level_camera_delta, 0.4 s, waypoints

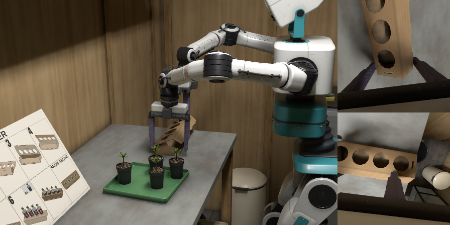R 59 595 1800, 0 100 0, 23 0 97, 0. L -16 646 1606, -3 100 1, 97 3 -24, 119. Base. Camera 681, -1 30 95, 100 3 0

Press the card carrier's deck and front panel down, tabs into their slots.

R499502501500500500501 L493503502500500500463
